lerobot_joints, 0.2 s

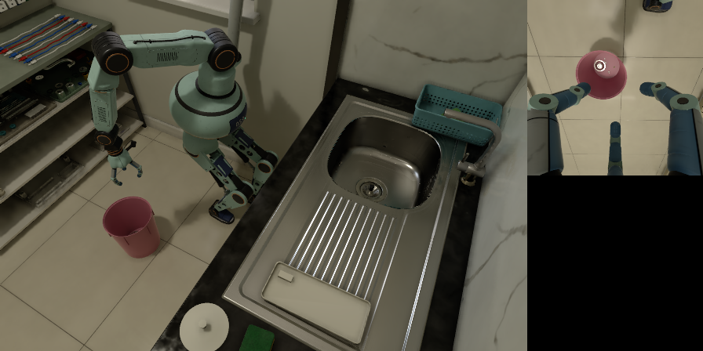R joints 122 73 99 34 16 -124, -322 -386 559, 0 0 -100, 86 -51 -1, 80, tips 0 -48 146, 42 24 146, -41 24 146. Torso joints 182. Base. Camera 658 -972 1714, -30 57 -77, 89 46 -1
{"j1.pos": 121.6, "j2.pos": 73.4, "j3.pos": 98.9, "j4.pos": 33.6, "j5.pos": 16.2, "j6.pos": -123.8, "grip.pos": 56, "thumb_x.pos": 0.0, "thumb_y.pos": -47.7, "thumb_z.pos": 146.5, "index_x.pos": 41.7, "index_y.pos": 24.1, "index_z.pos": 146.4, "middle_x.pos": -40.9, "middle_y.pos": 24.2, "middle_z.pos": 146.2, "t1.pos": 182.5, "forward.pos": 0.0, "left.pos": 0.0, "turn_left.pos": 0.0}

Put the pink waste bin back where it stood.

{"j1.pos": 121.5, "j2.pos": 73.3, "j3.pos": 98.9, "j4.pos": 33.5, "j5.pos": 16.1, "j6.pos": -123.6, "grip.pos": 56, "thumb_x.pos": 0.0, "thumb_y.pos": -48.0, "thumb_z.pos": 146.5, "index_x.pos": 42.0, "index_y.pos": 24.3, "index_z.pos": 146.4, "middle_x.pos": -41.1, "middle_y.pos": 24.5, "middle_z.pos": 146.3, "t1.pos": 182.5, "forward.pos": -53.4, "left.pos": 1.3, "turn_left.pos": 0.5}
